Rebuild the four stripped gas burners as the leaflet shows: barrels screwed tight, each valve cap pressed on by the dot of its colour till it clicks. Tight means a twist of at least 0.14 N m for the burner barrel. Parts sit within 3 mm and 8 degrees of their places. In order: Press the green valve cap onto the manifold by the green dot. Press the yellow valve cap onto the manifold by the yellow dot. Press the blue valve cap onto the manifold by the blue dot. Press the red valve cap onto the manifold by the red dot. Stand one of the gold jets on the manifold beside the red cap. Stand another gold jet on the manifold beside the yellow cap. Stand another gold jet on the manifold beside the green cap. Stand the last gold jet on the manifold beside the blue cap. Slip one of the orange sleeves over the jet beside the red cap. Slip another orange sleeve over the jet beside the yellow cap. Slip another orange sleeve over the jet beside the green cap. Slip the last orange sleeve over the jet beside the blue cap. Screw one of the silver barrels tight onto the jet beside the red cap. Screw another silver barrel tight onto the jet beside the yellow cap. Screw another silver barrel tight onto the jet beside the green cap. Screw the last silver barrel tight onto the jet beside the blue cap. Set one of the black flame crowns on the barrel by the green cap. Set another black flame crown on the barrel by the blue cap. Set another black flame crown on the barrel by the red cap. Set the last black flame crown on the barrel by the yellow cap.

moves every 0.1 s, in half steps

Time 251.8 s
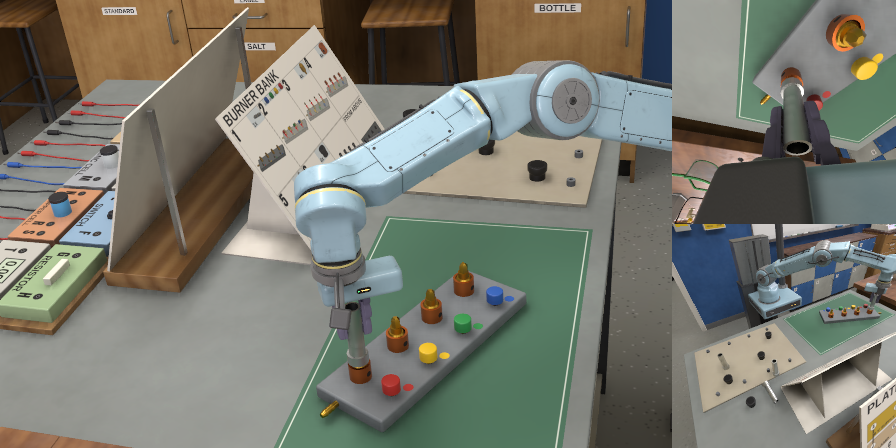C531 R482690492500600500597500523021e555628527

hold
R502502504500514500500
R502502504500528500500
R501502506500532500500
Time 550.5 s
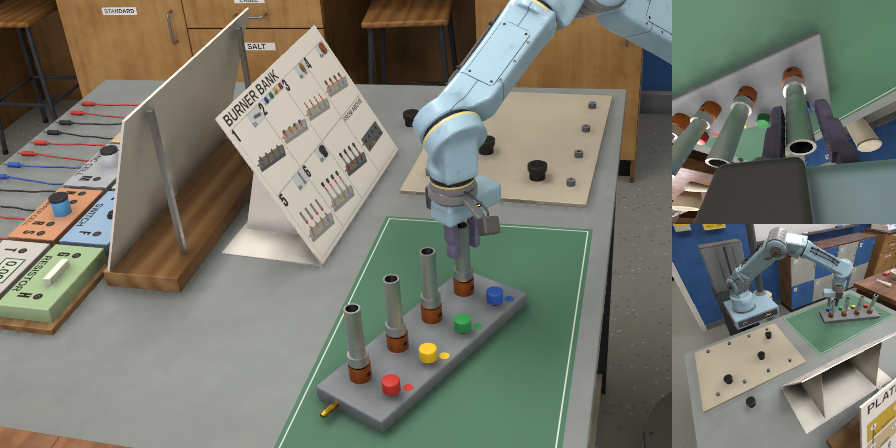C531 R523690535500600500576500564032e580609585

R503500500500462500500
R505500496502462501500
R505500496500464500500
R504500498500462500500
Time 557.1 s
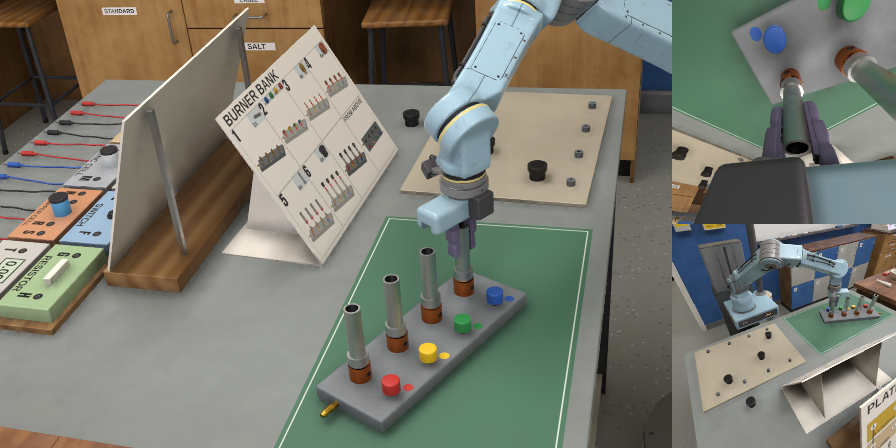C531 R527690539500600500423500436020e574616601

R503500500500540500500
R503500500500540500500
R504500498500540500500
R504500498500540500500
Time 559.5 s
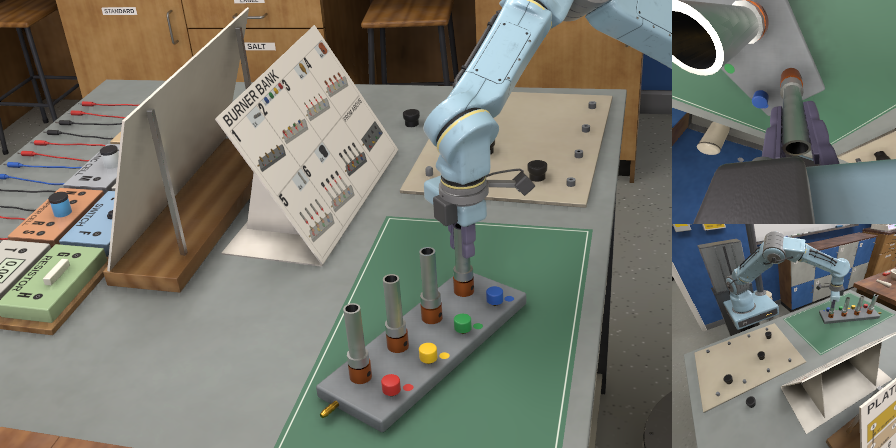C531 R527691535500600500456500590020e577611592

R497500500500540500500
R497500500500540500500
R497500500500538500500
R497500500500540500500e500500497
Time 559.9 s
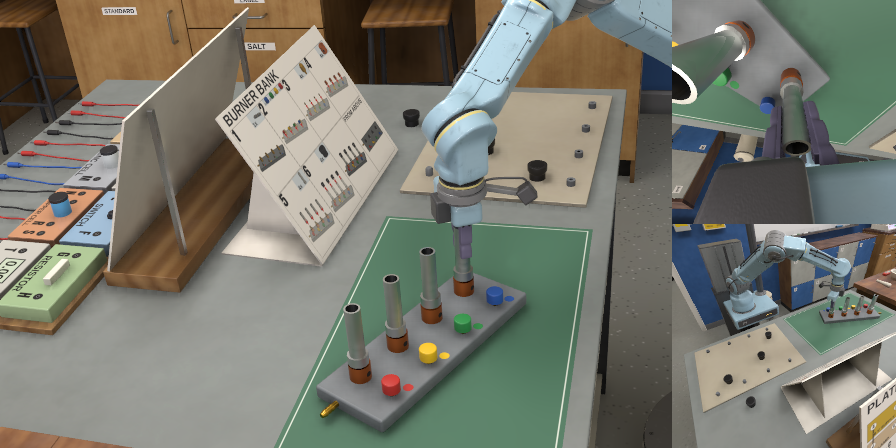C531 R526691535500600500484500599020e578611591

R497500500500540500500
R497500500500538500500
R497500500500540500500
R497500500500540500500
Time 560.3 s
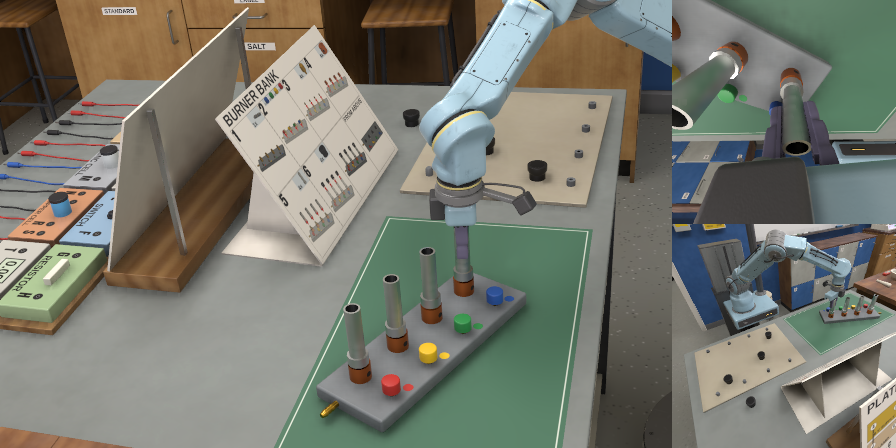C531 R525691535500600500514500599020e578610589

R497500500500538500500
R499500502500538500500
R499500502500540500500
R499500502500538500500
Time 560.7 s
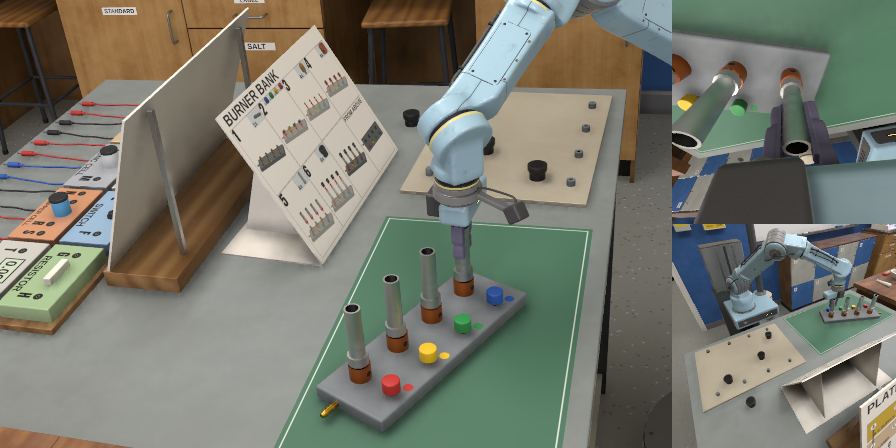C531 R524691535500600500539500592020e579609587

R499500502500538500500e501500498
R499500502500538500500
R498500503500540500500
R499500504500540500500
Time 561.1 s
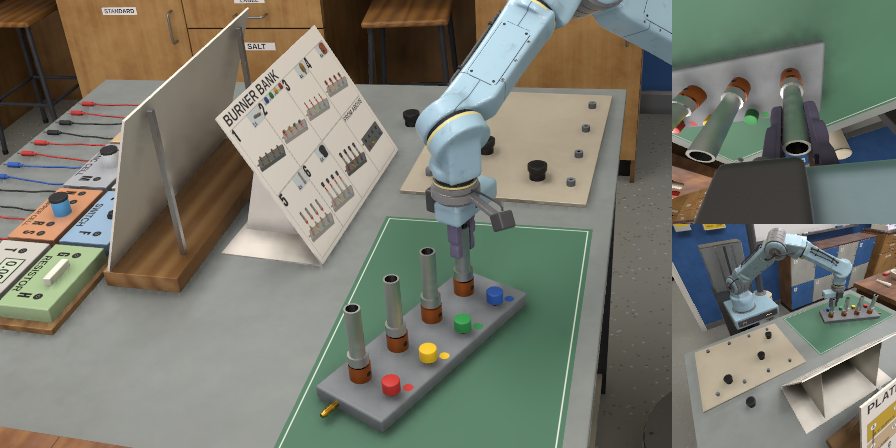C531 R524691535500600500567500575020e580609587

R499500504500538500500
R499500504500538500500
R499500504500538500500
R499500504500540500500
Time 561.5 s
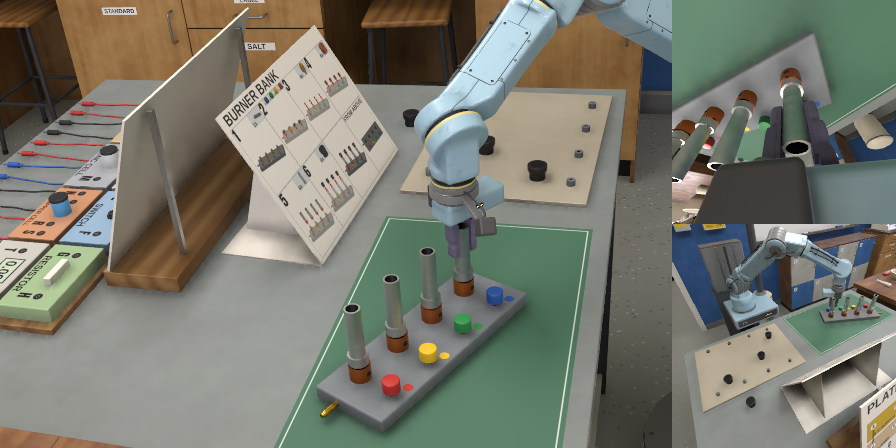C531 R523691536500600500583500555020e580608585

R499500504500540500500
R499500504500538500500
R499500504500538500500e502498501
R499500504500538500500
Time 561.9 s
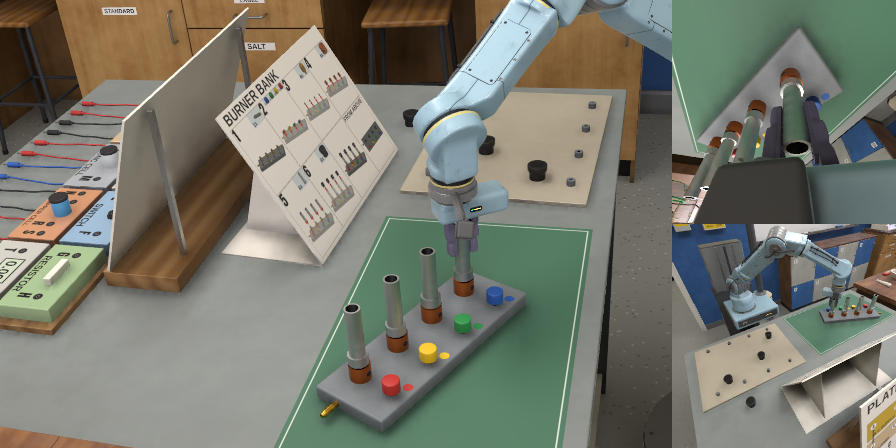C531 R523691536500600500597500525020e581608584

R499500504500538500500
R501500506500540500500
R501500506500538500500
R501500506500538500500
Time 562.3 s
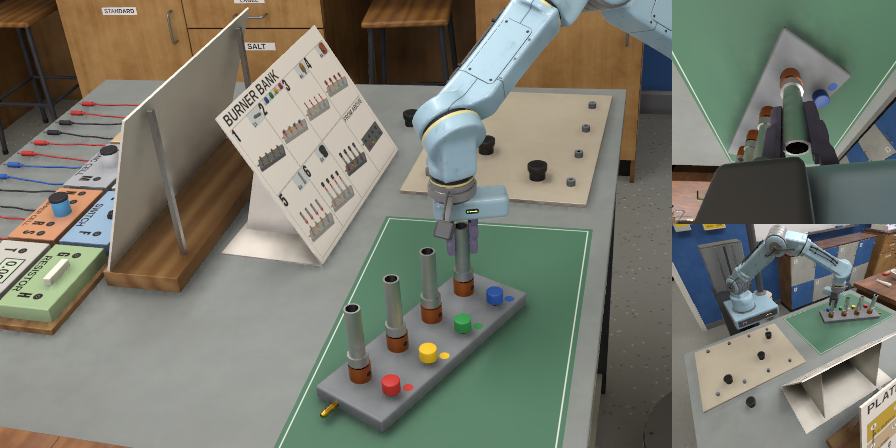C531 R523691537500600500600500500020e582607583

R501500506500538500500
R501500506500540500500
R501500506500540500500
R501500506500540500500
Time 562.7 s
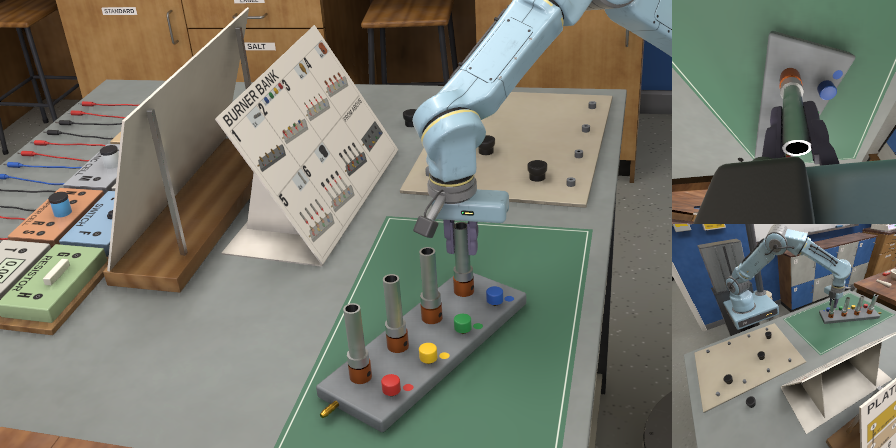C531 R523691538500600500596500471020e583606581

R502500504500540500500
R502500504500538500500e503498500
R502500501500524500500
R502500501500510500500
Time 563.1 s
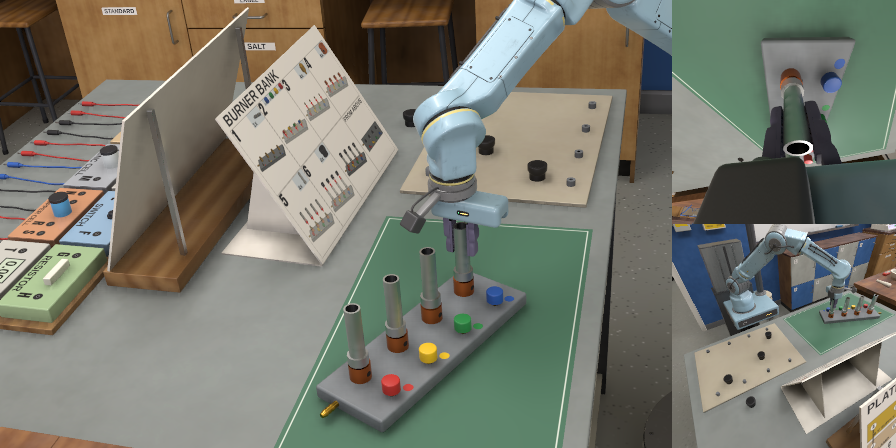C531 R523691539500600500586500449022e584605580

hold
hold
R500500500500514500500
R502500501500524500500
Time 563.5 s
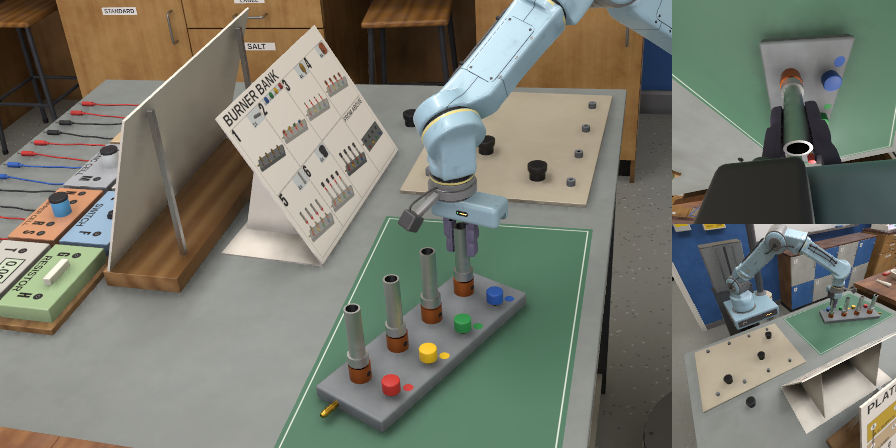C531 R523691539500600500583500444022e584605580

R502500501500528500500
R502500501500528500500
R502500501500518500500
hold
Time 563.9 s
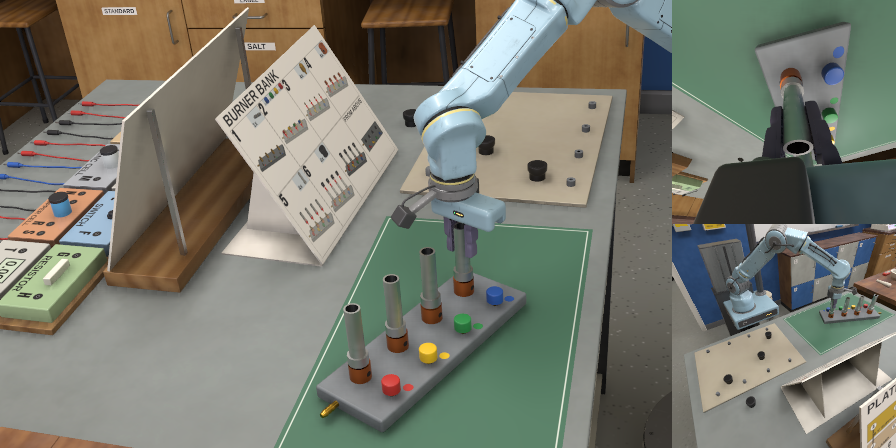C531 R523691539500600500573500432022e585605579

hold
R502500501500502500525
hold
R501500498
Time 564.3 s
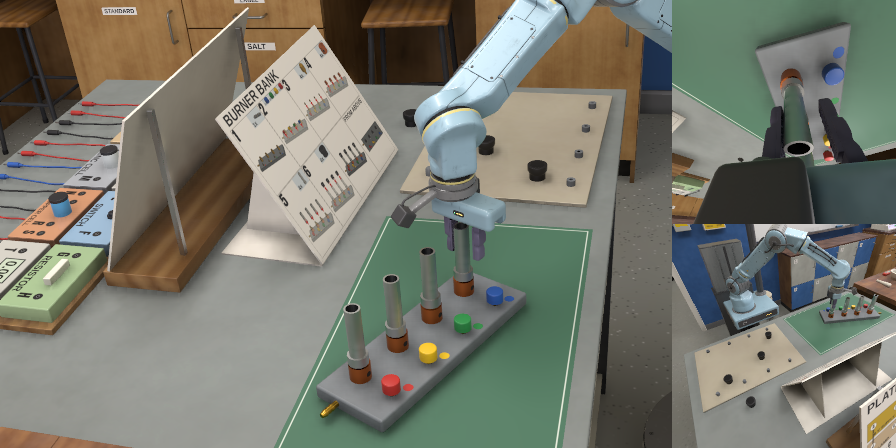C531 R523691539500600500573500431042e585604579

hold
hold
R499498502
R496494502
R495480504
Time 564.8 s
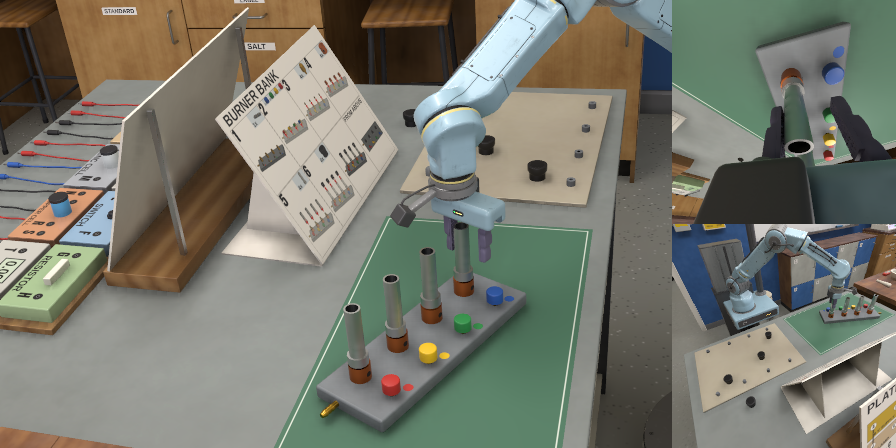C531 R523690539500600500573500431047e585604579

R498466503
R500450500
R500442500500498500500
R500442520500492500500
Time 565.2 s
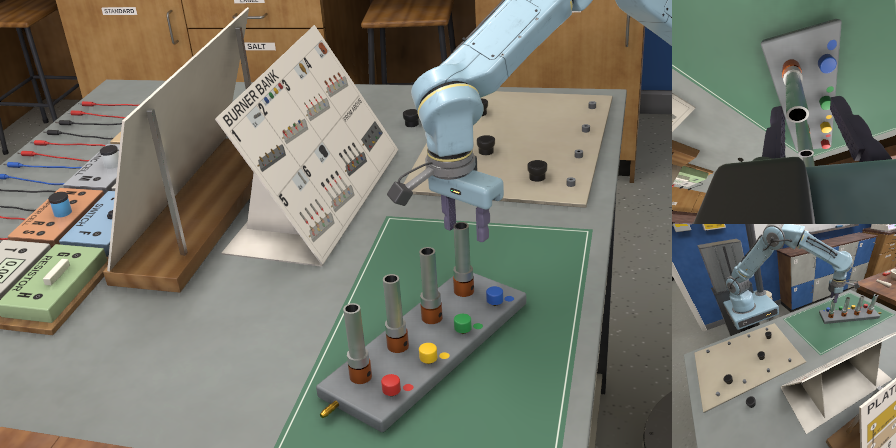C531 R523680539500600500573500432047e588601580

R502450548500486500500
R505472580500478500500
R506496598500470500500e512474565
R508506602500468500500e513478568
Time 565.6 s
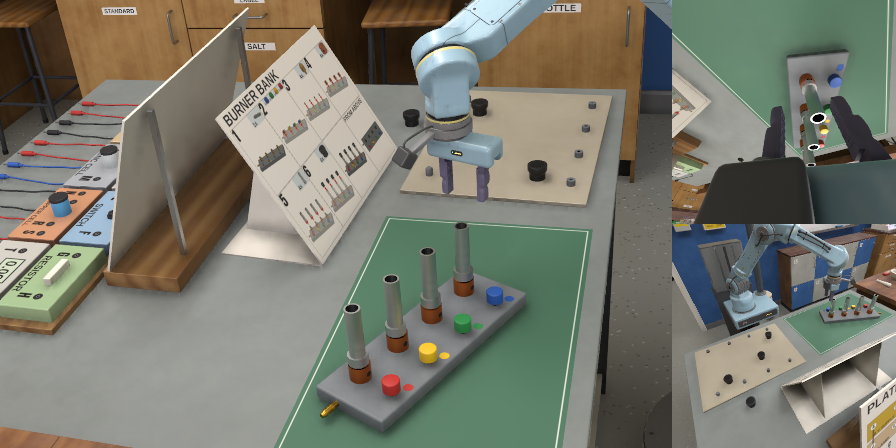C531 R524674552500600500581500442047e592595590

R510506600500468500500e516482560
R509506597501468498500e514486556
R504508601501468498500e512490555
R503510603500468500500e511494557
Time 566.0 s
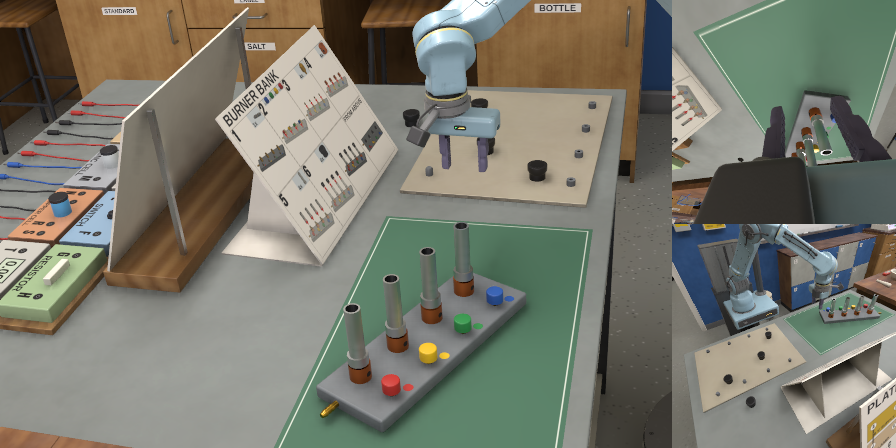C531 R525675577500600500594500467047e595591603

R502510600500470500500e511498557
R497510601500470500500
R488512602500470500500
R487514604500470500500
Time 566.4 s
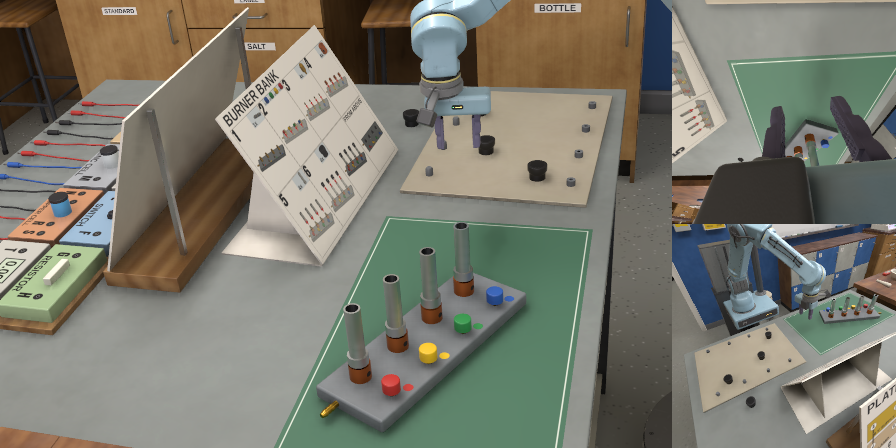C531 R525678600500600500599500490047e597592615

R490514601501470498500
R488514602503468500500
R484514602502470501500
R486516603500470500500e496528561
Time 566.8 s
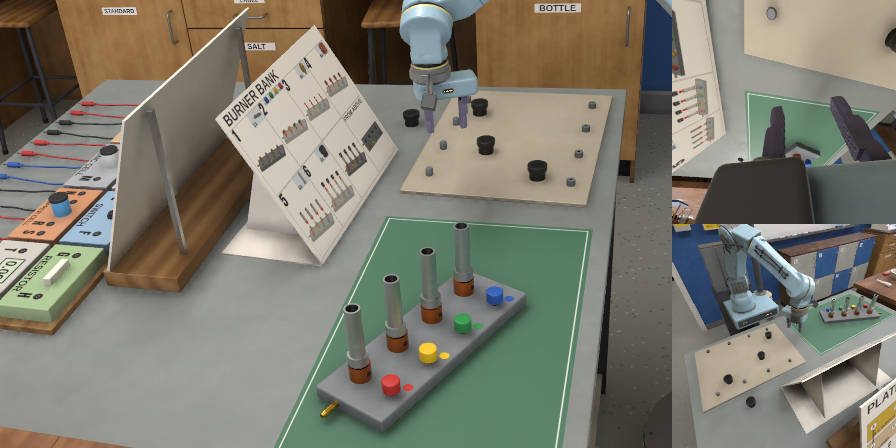C531 R522681622500600500599500514047e596596627

R487516601500470500500
R487516601500470500500
R486516598500470500500
R488516600500470500500
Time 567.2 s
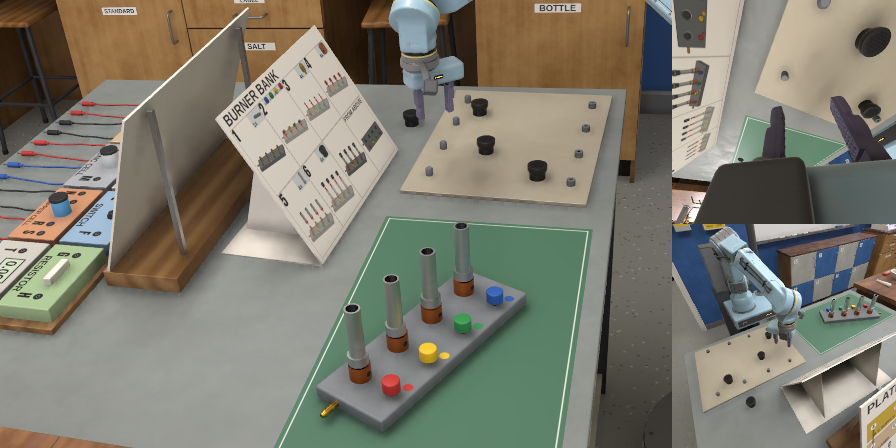C531 R519684644500600500593500536047e595603639

R487516604500468500500
R487514604502468501500
R487514604502470501500
R487516601500470500500e490556549
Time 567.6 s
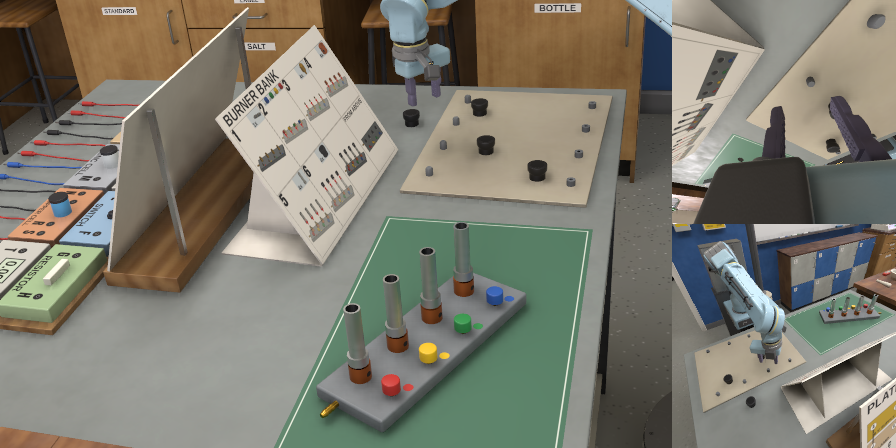C531 R517687664500600500584500555047e592613649

R487518601500470500500e485566548
R486518598500470500500
R487518594502472501500
R489526578502476501500
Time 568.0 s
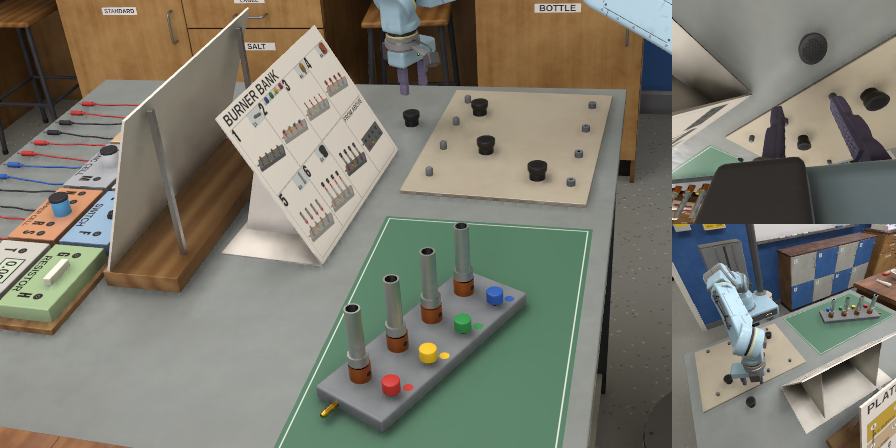C531 R513691689500600500567500574047e588629658

R495536555500482500500
R496544527
R498548506502498501500
R500538497
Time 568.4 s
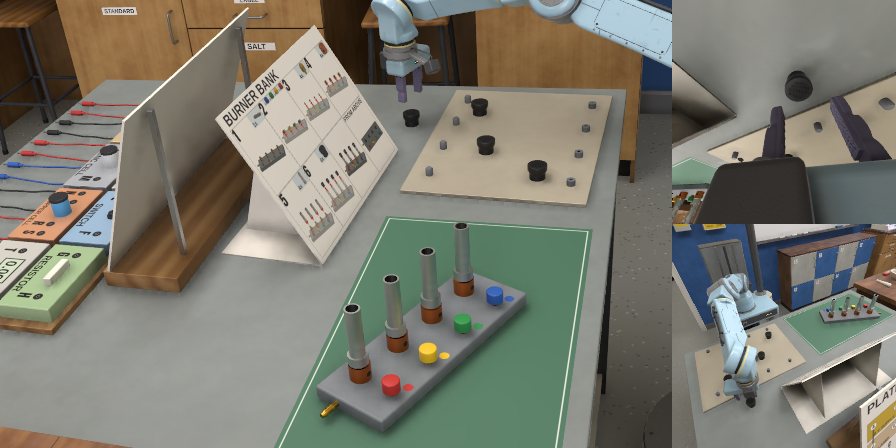C531 R512700696500600500561500580047e585639660

R501528498
R500514500
R500506500
hold
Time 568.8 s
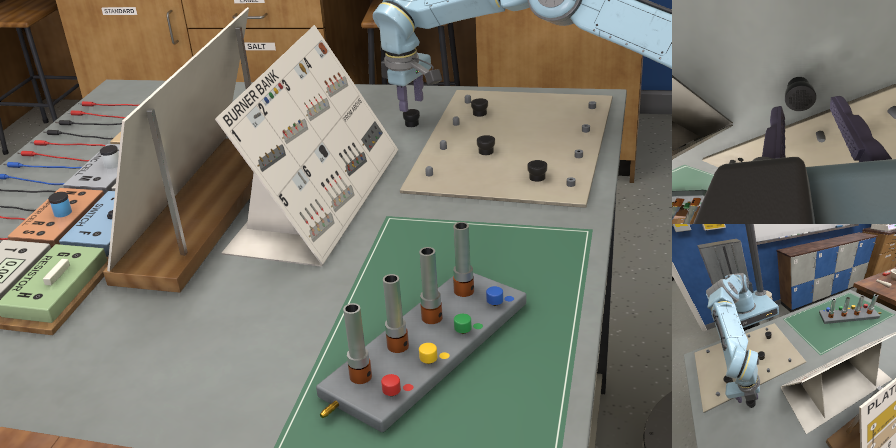C531 R513704696500600500561500579047e585639661

hold
R498506499
R500514497
R500520497
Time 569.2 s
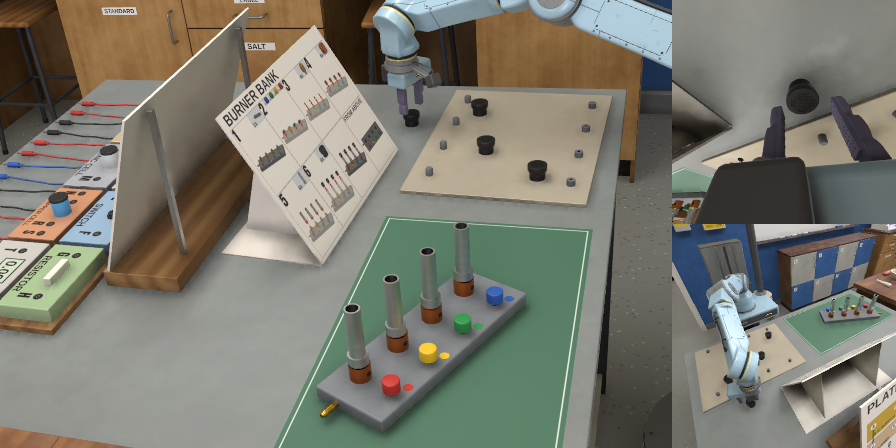C531 R512706696500600500561500579047e585640661

R500520500
R500522500
R500520500
R500516500
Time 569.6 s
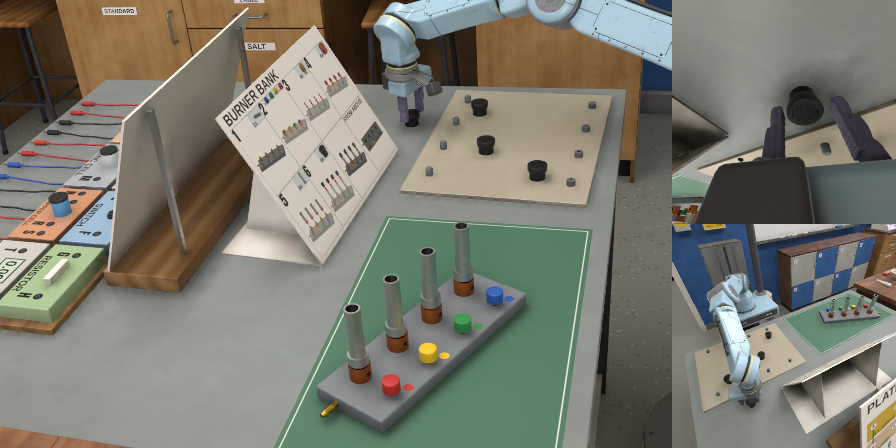C531 R512711696500600500561500579047e585642662

R500512500
R500508500
hold
hold
R500498500500500500477
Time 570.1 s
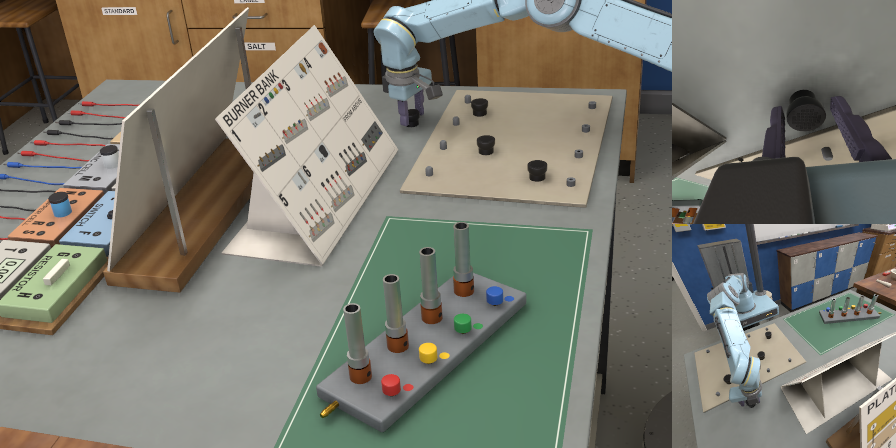C531 R512712696500600500561500579047e585643662

hold
hold
hold
hold
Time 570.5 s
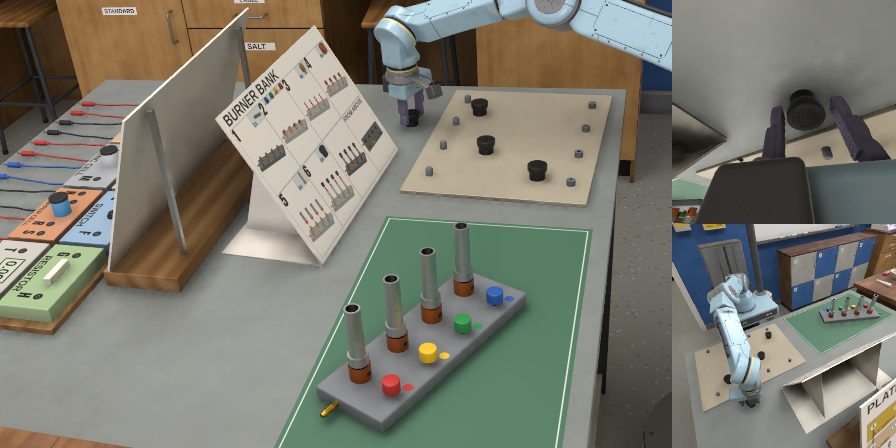C531 R512712696500600500561500579043e585643662

hold
hold
hold
hold
hold
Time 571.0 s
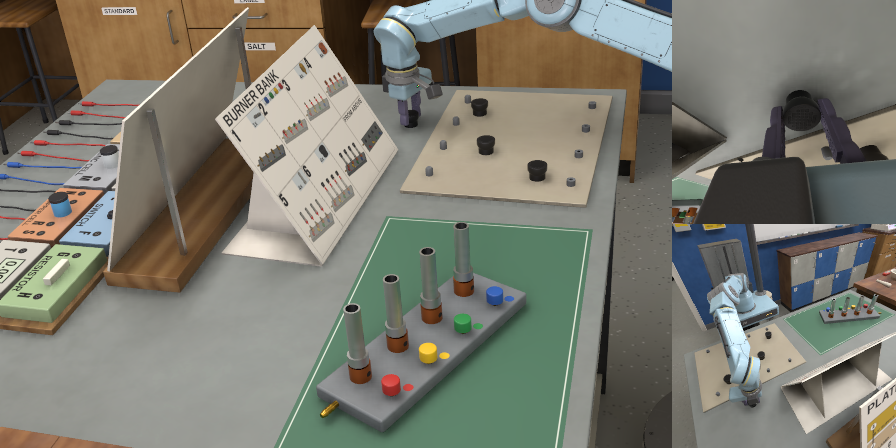C531 R512712696500600500561500579034e585643662

R501484498
R502466497
R506452499
R506444499
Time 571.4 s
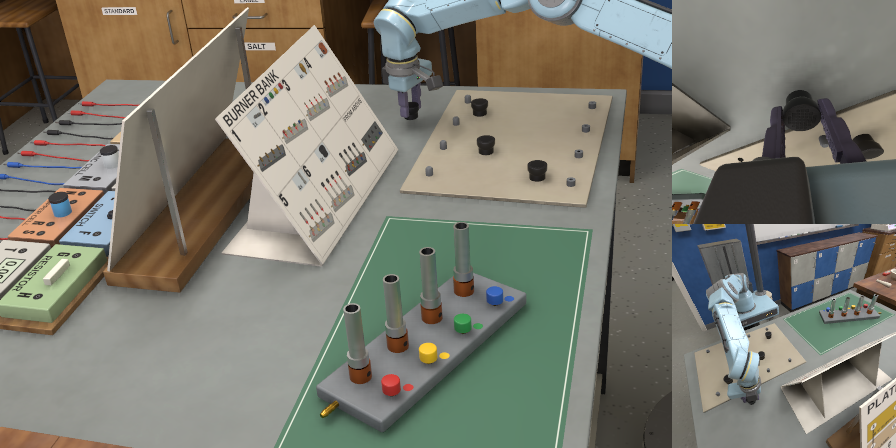C531 R513706695500600500561500579034e586639661

R506430492
R503420478
R505432452e519440484
R506450426e524434480
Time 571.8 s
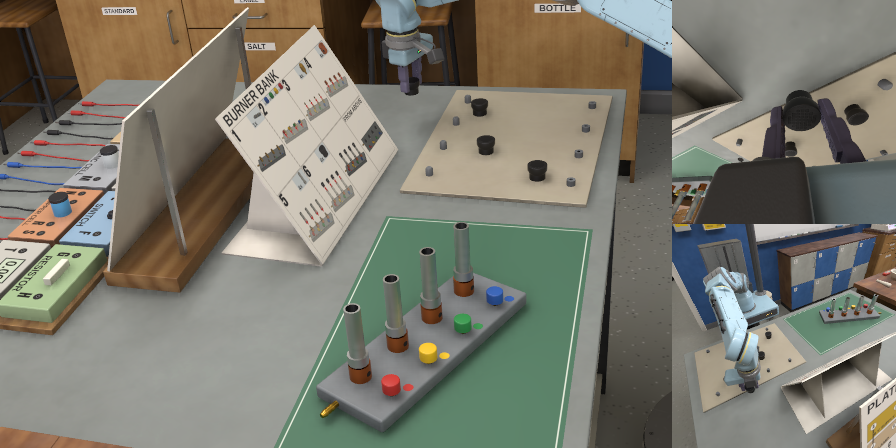C531 R514690690500600500561500579034e589628658

R505464410
R499476401
R499484401
R501486402
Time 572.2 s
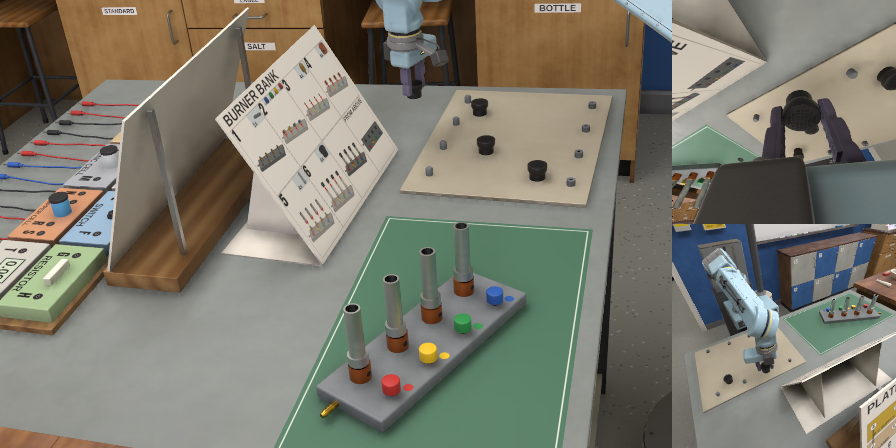C531 R514684669500600501561500579034e592615651

R501484402
R501482402
R501482402e504470466
R502480404
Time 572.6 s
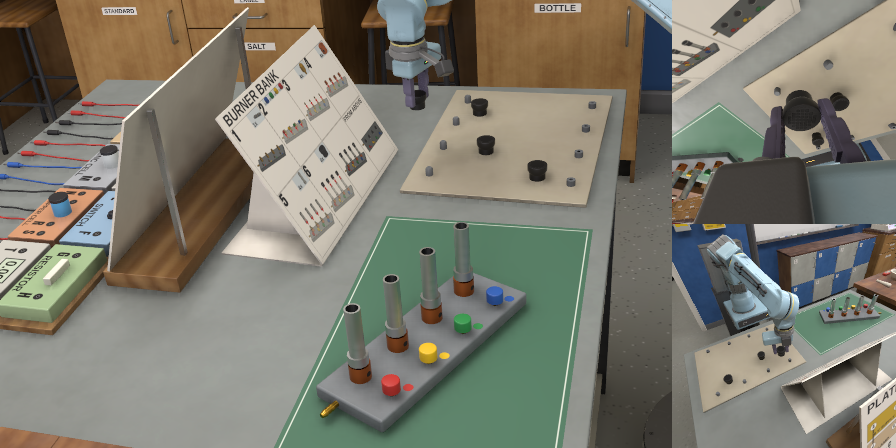C531 R515681650500600501561500579034e593607642

R501480405
R500480400
R500484400
R501486402
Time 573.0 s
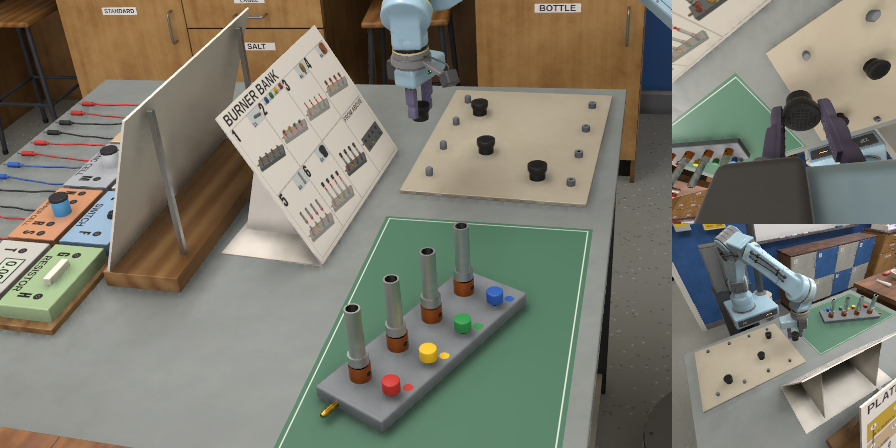C531 R515677626500600501561500579034e593601632

R502484401
R502482401e495490459
R498486400
R494490398
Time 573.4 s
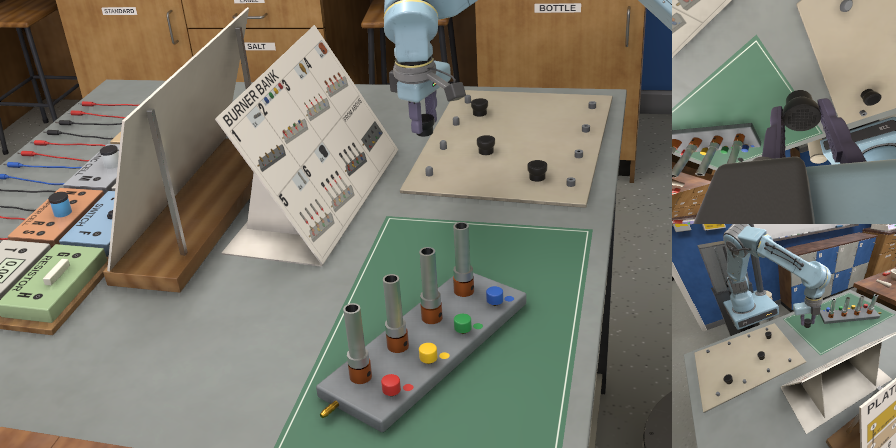C531 R515673604500600500561500579034e591599622

R494494398500502500500
R496498399500504500500
R495496400
R493494399497502500500e479514450
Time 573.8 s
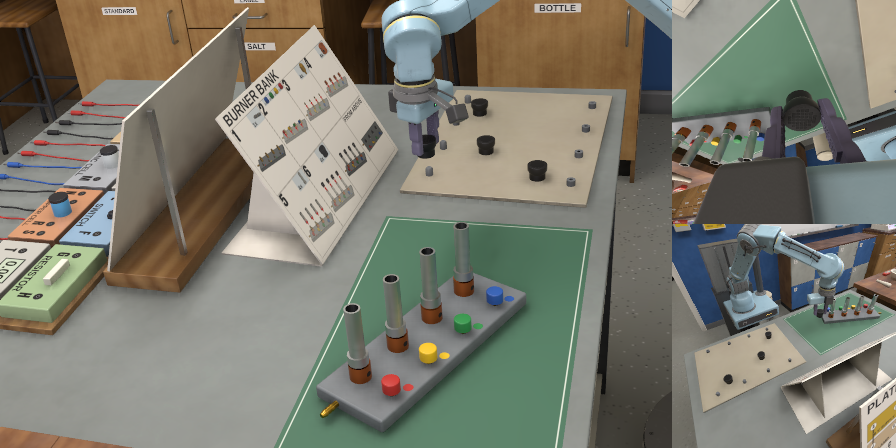C531 R514672582500600501562500578034e587600610

R492494398497504500500e477518449
R493496399500504500500e477520442
R493494399e478522438
R493496399500502500500
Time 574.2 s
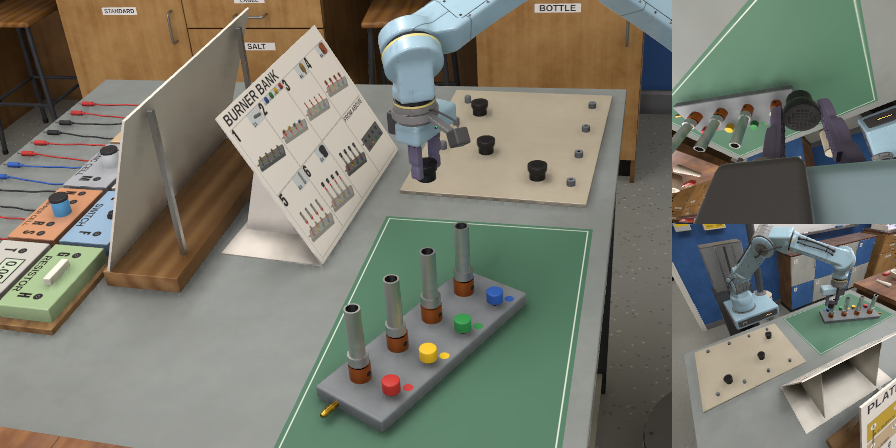C531 R512671559500600500564500577034e582604598

R492496401500504500500
R492498398
R491498403499502502500
R488498413499502502500
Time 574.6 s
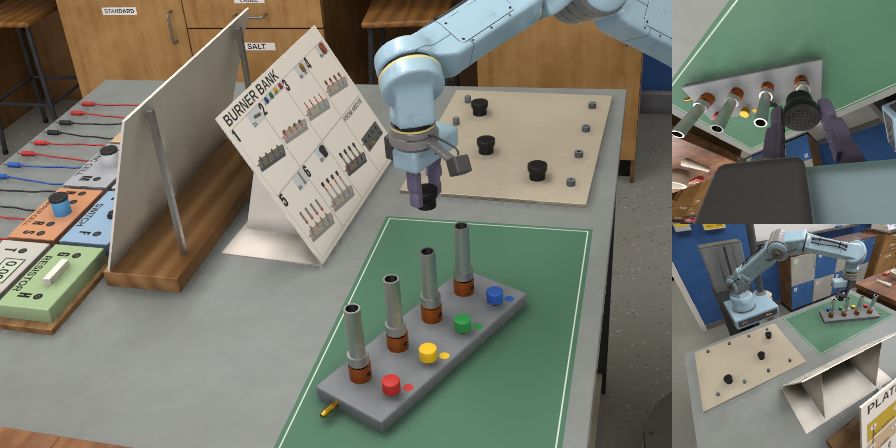C531 R510670538500600500566500575034e579612582

R491498423500502500500
R494502429500502500500
R495510445
R496516460500502500500
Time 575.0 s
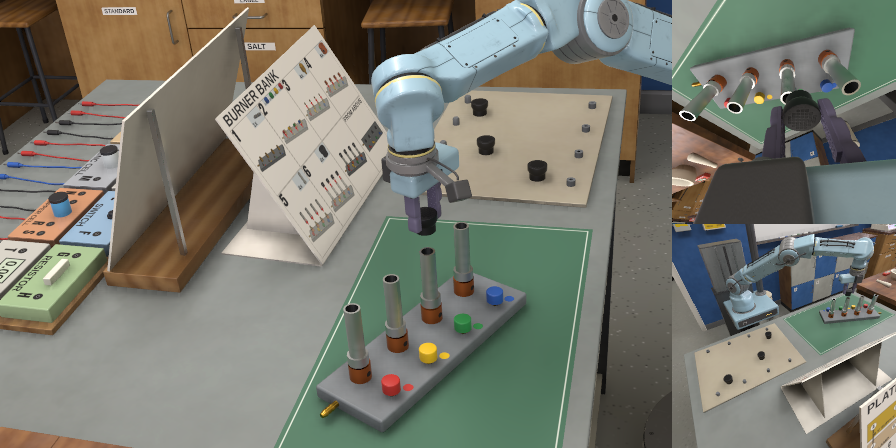C531 R509671522500600500567500574034e576621568

R498518479
R500518493
hold
hold
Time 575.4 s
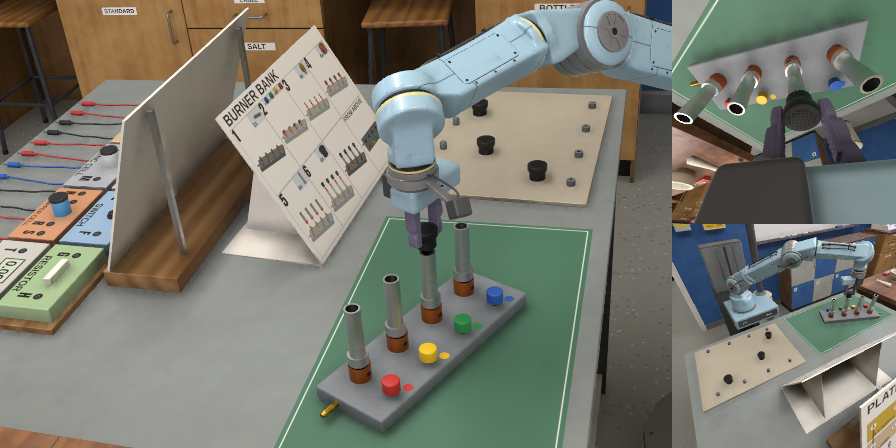C531 R509674520500600500567500574034e576624566

hold
R501502498
R501504498
R502506497
R501506498
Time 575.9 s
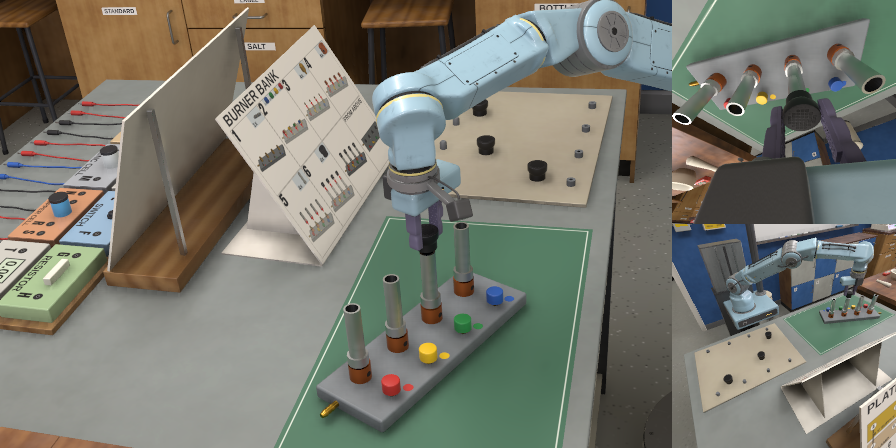C531 R509675519500600500567500574034e576624566

R500506500
R500506500
hold
hold
